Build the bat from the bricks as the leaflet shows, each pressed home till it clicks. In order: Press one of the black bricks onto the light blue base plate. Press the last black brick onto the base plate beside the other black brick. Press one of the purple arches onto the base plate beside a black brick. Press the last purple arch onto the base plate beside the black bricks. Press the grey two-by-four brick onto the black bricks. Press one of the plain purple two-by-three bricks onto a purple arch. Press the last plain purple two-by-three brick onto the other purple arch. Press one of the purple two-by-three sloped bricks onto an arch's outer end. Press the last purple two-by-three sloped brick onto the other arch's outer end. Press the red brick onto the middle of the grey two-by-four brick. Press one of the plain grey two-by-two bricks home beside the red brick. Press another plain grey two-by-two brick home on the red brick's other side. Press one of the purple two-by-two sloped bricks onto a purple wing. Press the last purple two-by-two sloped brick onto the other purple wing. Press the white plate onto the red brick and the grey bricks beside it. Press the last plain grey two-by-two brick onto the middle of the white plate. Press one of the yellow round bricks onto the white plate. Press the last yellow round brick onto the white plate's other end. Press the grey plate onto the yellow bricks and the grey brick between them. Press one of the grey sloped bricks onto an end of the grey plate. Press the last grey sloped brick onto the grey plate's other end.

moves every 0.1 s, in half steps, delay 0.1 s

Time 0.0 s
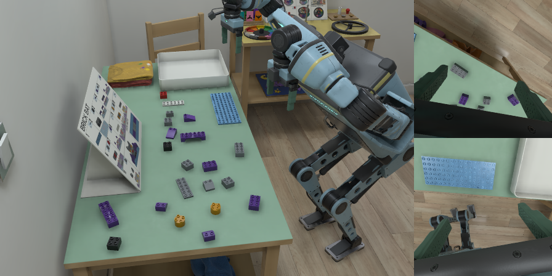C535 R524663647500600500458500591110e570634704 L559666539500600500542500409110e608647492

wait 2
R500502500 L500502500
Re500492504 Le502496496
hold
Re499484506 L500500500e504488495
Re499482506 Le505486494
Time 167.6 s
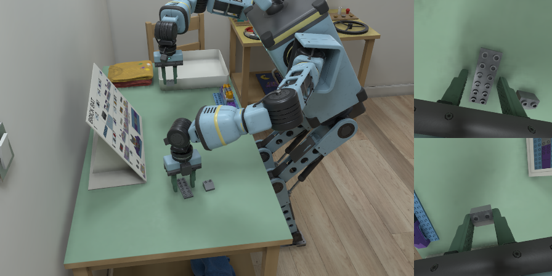C535 R461687616500600499401500486031e489623687 L478722496500600500594501535048e550642485

hold
L500500500500500500460
L500500500500500500460
L500500500500500500460
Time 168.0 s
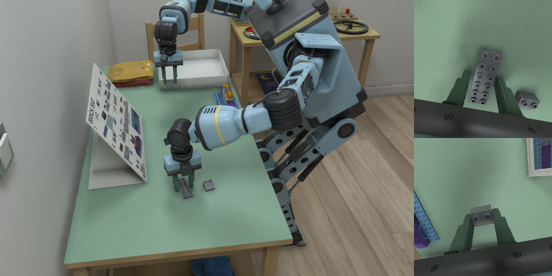C535 R461687616500600499401500486031e489623687 L478722496500600500594501535033e550642485

hold
L500490500
L500472500
L501446507500502500500
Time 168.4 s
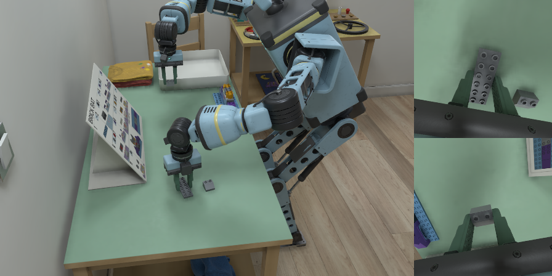C535 R461687616500600499401500486031e489623687 L478721495500600500594501535031e550642485

L506418521500504500500
L514418549500504500500
L528444587500504500500
L537468612501504498500e501482503
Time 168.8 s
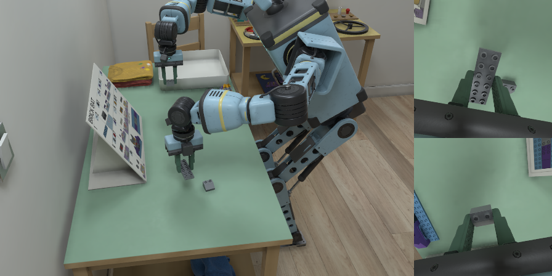C535 R461687616500600499401500486031e489623687 L480705503499600499595501532031e554638484

L540478618501504498500e490480506
L541482620501506498500
L542482623501506498500
L541482625501504498500
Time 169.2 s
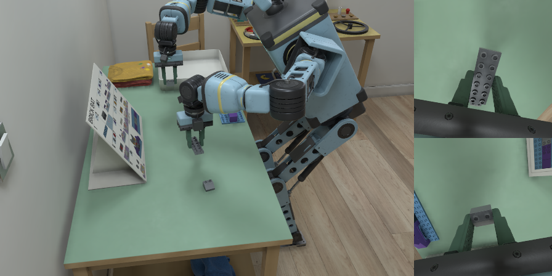C535 R461687616500600499401500486031e489623687 L490700532499600499596501528031e550633486

L540484622500504500500e451476527
L542484623502506501500e445472535
L540480622e434474548
L539480621501504498500e428470556
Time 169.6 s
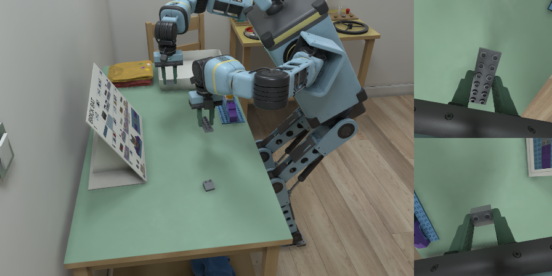C535 R461687616500600499401500486031e489623687 L497696555499600499597501525031e542629491

L539480621501506498500
L539482621
L540482622502504501500
L541482620502506501500e432470603
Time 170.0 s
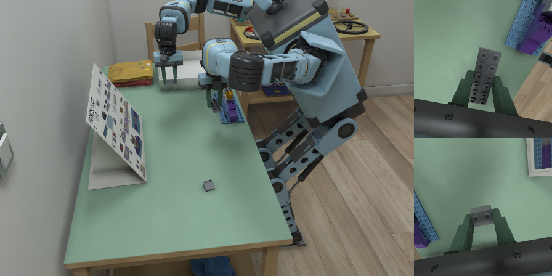C535 R461687616500600499401500486031e489623687 L506692582499600499597501522031e525623506

L539482620501506498500e439468611
L538482619501504498500e448472615
L539482617500504500500e457476619
L538492605502506501500e468488611
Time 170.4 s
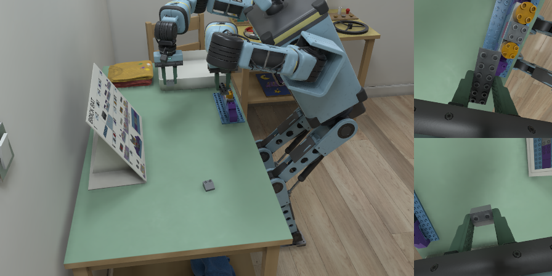C535 R461687616500600499401500486031e489623687 L514688608499600499598501519031e512617529

L532508589502506501500e478496596
L521526562
L509540531500502500500
L501542512503502499500
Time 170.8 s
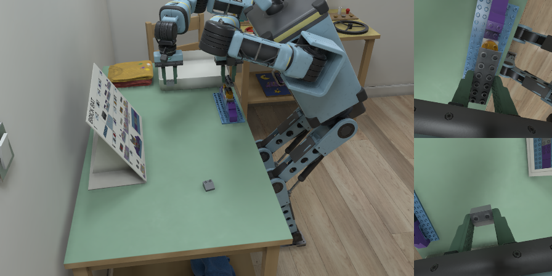C535 R461687616500600499401500486031e489623687 L520692625499600499599501515031e505617552

L499532502
L499518497
hold
L500500500
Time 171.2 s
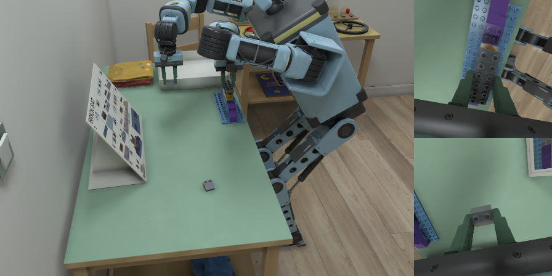C535 R461687616500600499401500486031e489623687 L520697625499600500599501515031e504620553

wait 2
L500504500500502500500
L502506501500504500500
L502506501
L499506502
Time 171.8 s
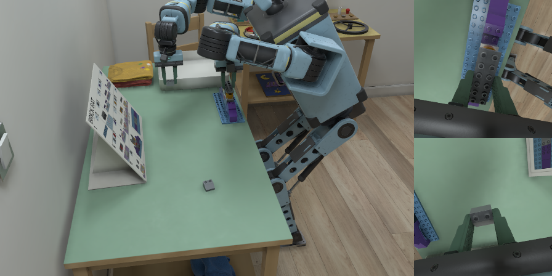C535 R461687616500600499401500486031e489623687 L521698625499600500599501513031e504621553

L499506502
L500504500
hold
L500502500
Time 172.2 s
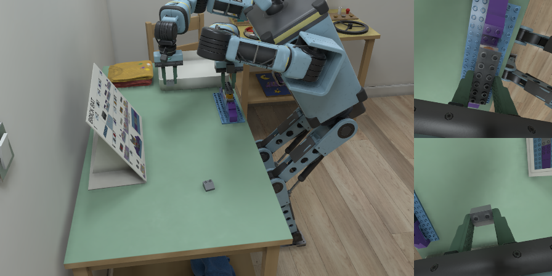C535 R461687616500600499401500486031e489623687 L520699625499600500599501513031e504621553

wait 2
L498510499
L498518499
L498526499
L500534500
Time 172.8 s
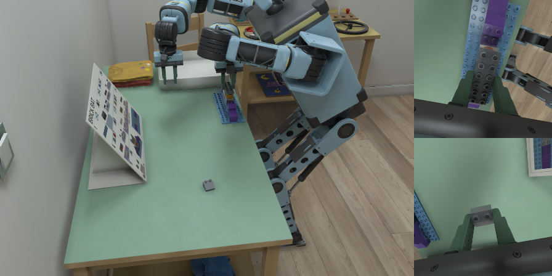C535 R461687616500600499401500486031e489623687 L520699625499600500599501513031e504621553

L500536500
L500530500
L498514499
L498500499
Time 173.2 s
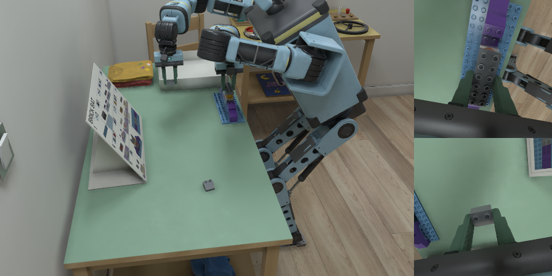C535 R461687616500600499401500486031e489623687 L520701625499600500599501513031e504622554

L498498499
L500496500
L502498501498500499500
hold
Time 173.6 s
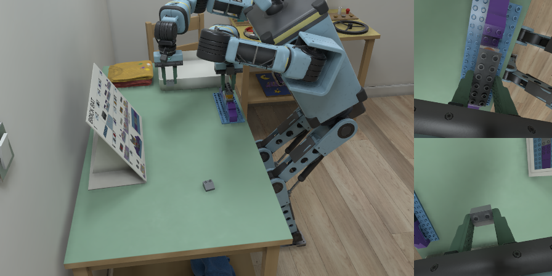C535 R461687616500600499401500486031e489623687 L520700625499600500599501513031e504622553

L500498500
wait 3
L500500500500500500517
hold
hold
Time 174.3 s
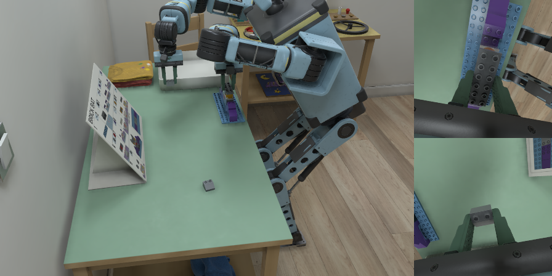C535 R461687616500600499401500486031e489623687 L520700625499600499599501513033e504622554

hold
L500486500
L500462500
L499444497e512464488
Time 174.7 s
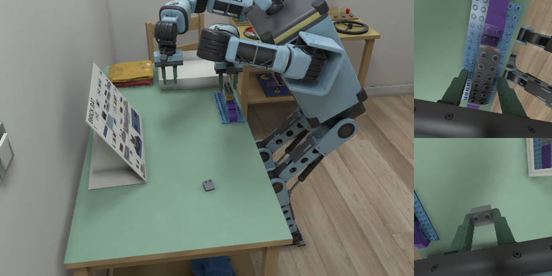C535 R461687616500600499401500486031e489623687 L520699625500600499599500513048e504622554

L498438490500498500500
L493452461500496500500
L484478414500496500500
R510500498 L479500383500496500500
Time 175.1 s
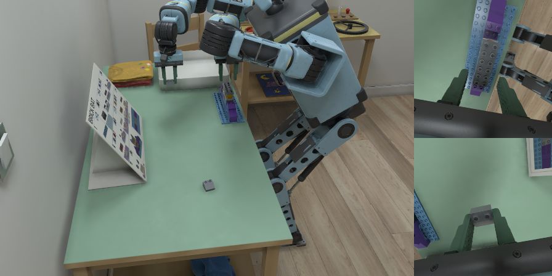C535 R461687616500600499401500486031e489623687 L520687622499600500599501515048e507615548

R528502498 L477514375500494500500e544514370
R560502500 L478518378500494500500e555518373
R597502503 L478520378498496499500e564528378
R622502502 L478522376498496499500e575530388
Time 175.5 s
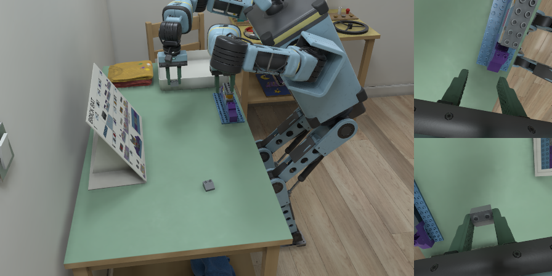C535 R467688616500600499401500486031e489622689 L515689596499600500598501518048e516618520

R631502502 L478520376498494499500
R630502503 L479520379499494502500
R630502503 L479522379499496502500
R621504503e507478481 L478522376498496499500e597534429
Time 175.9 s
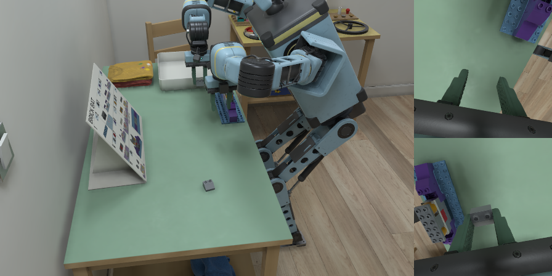C535 R494688616500600499401499486031e491617692 L510693569499600500598501522048e534626497

R606504501e506478474 L478520376498494499500e593530446
R586512502e503488470 L477520375497494501500e591530455
R560522500 L475520374499494502500e584530465
R536528500 L475520374500494500500
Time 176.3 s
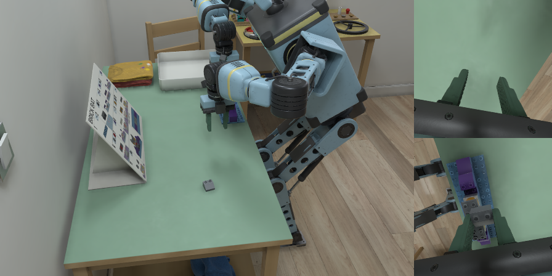C535 R519690617500600499401500486031e492613685 L505698539499600500597501526048e560635482

R516526499 L475520374498496499500
R503516499 L478520378498496499500
L477518379497494501500
L479524394499494502500
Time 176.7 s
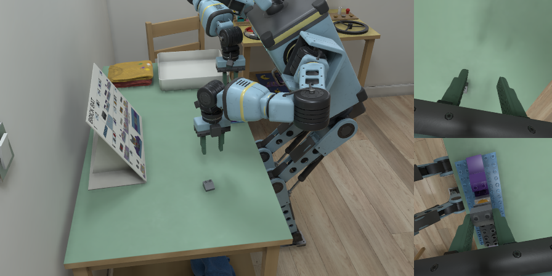C535 R522694617500600499401500486031e491615684 L501702515500600500596500529048e569639479

L483536416499496502500
L491540446498496499500
L495534478
L497520496499498502500
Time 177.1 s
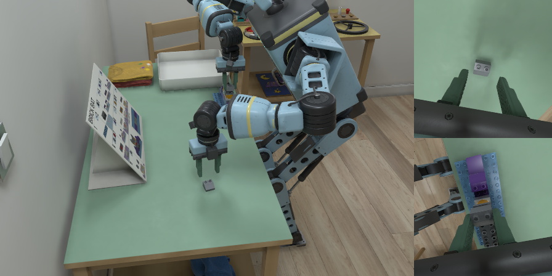C535 R522695617500600499401500486031e491615684 L498709497500600500595500533048e572641479

hold
L500502500
hold
hold
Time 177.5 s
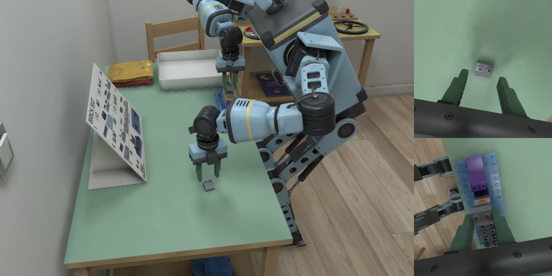C535 R522695617500600499401500486031e491615684 L498712496499600500594501533048e572642479

R499504502500502500500 L500518500
R498508504 L502534501500498500500e491500500
R498510504 L502538501e488498501
R499508502 L500530500
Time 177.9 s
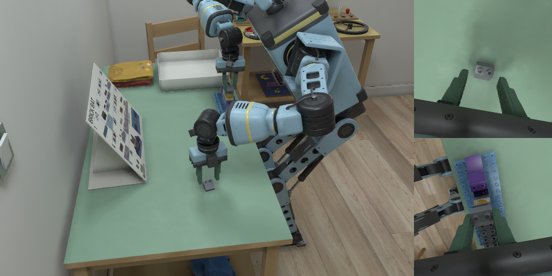C535 R522695617500600499401500487031e491616684 L498716496500600500594500534048e571642479

R499506502 L500524500
L500516500
R500502500
R500504500
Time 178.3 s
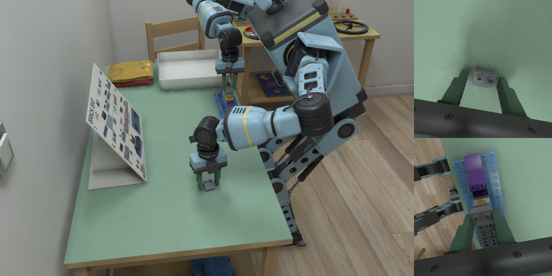C535 R521697618500600499401500487031e491617684 L498721496499600500594501534048e570642479

hold
hold
R500508500 L500500500500500500460
R500514500 L500500500500500500460
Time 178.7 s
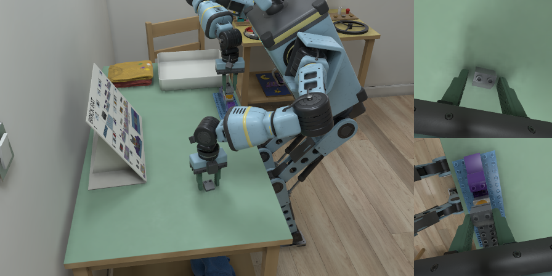C535 R521697618500600499401500487031e491617684 L498721496499600500594501534040e570642479

R500518500 L500500500500500500460
R500520500
R500522500
hold
R500514500
R499504502
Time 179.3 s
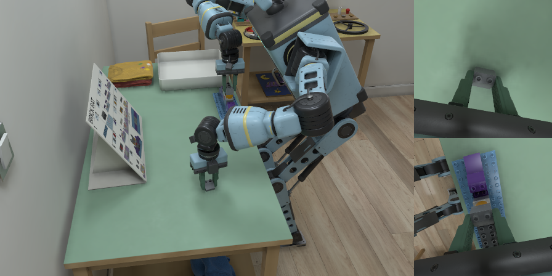C535 R521698617500600499401500487031e491617684 L498721496499600500594501534030e570642479

hold
R500502500
hold
hold
R500502500500500500518
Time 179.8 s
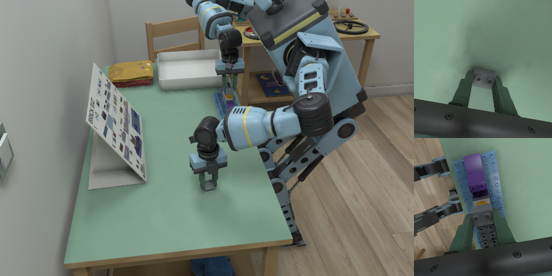C535 R521698618500600499401500487031e491617684 L498721496499600500594501534030e570643479

hold
R500502500
hold
R500486500 L501490498
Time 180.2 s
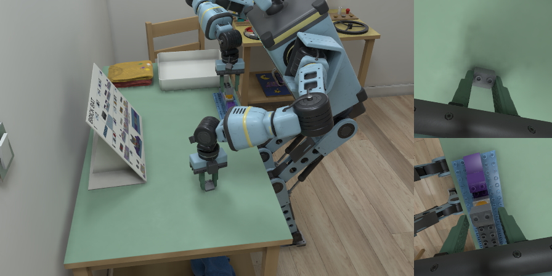C535 R521698618500600499401500487049e490618684 L498721496499600500594501534030e570642479

R502462501e509474509 L501474498
R487452500e510472516 L499444502
R462462501e506486525 L502410505500502500500
R427476500e499502533 L505406531500504500500
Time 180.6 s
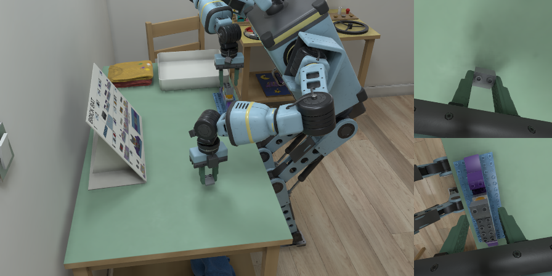C535 R519690617500600499401500487049e492614686 L498712496499600500594501534030e571642479

R395486500e497514530 L511430572501506498500
R376492499e494520526 L514454607
R369494500e494520517 L516470622498504499500
R375494501e494520504 L518476627500506500500
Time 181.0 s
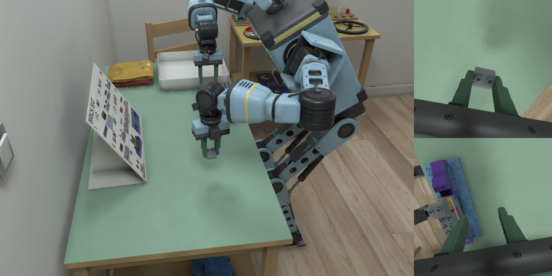C535 R496687617501600499401501487049e491616692 L500698513499600499595501531030e571638479

R382492500e495516493 L520478628
R407494499 L521478626503504499500
R438496499 L521478626501506498500
R466498497 L521478626501506498500e413458542
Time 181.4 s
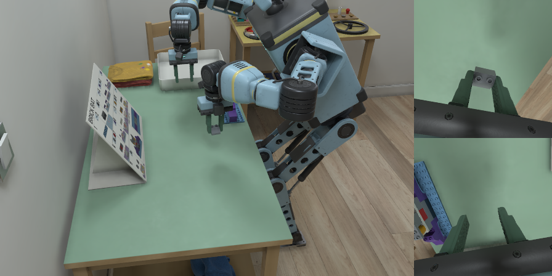C535 R474686617501600499401501487049e490620692 L505693540499600499596501527030e559633482

L518480627503504499500
L519478625502504501500
R500502500 L519478625502506501500e405458580
L518476627e409458591
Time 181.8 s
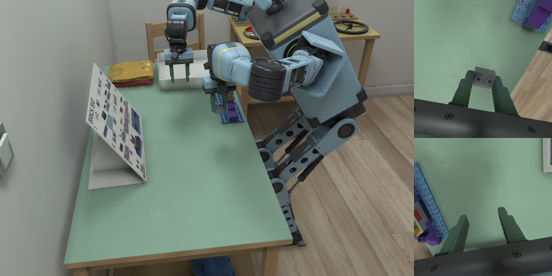C535 R471686617500600499401500487049e490621691 L509688568499600499597501524030e538624494

L518476627501504498500e414458603
L518478627501506498500e422462613
L518478627e434466617
L518478627502504501500e445472622
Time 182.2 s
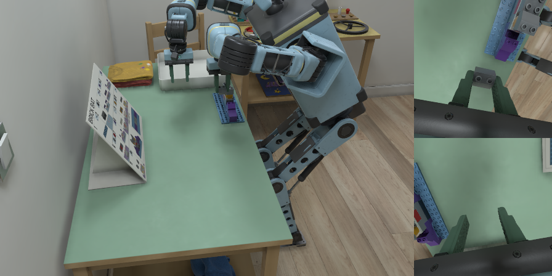C535 R471686617500600499401500487049e490621691 L513683595499600499598501520030e520615516

L518478627502506501500e457474624
L519480625e468480625
L518484622502504501500e478488623
L514508598502506501500e484502601
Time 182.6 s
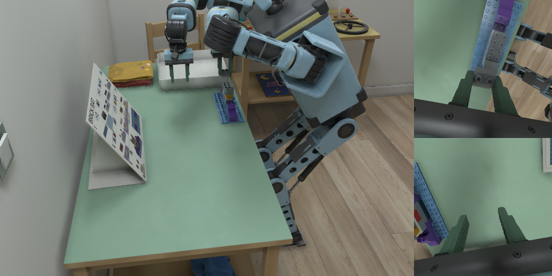C535 R471686617500600499401500487049e490621691 L517679622499600499599501517030e510609544

L509548560502506501500e484522568
L503570526503504499500e484536537
L501566507e489530519
L500548500500502500500e491524509
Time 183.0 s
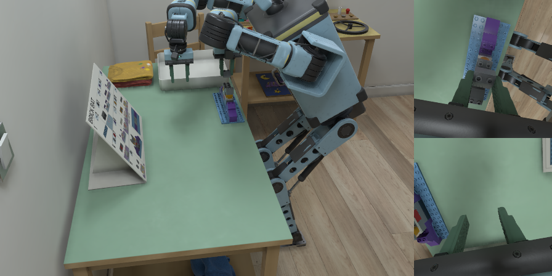C535 R471686617500600499401500487049e490621691 L519689634499600500599501514030e506613560

L500530500e494516504
L498516499
L498506499
hold
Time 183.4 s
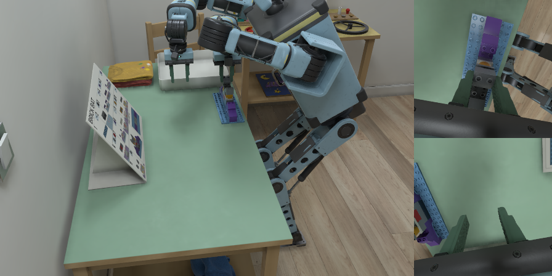C535 R471686617500600499401500487049e490621691 L519695634499600499599501513030e505617561

hold
L500502500
L501506498
L501506498
L501504498502498501500
L500504500
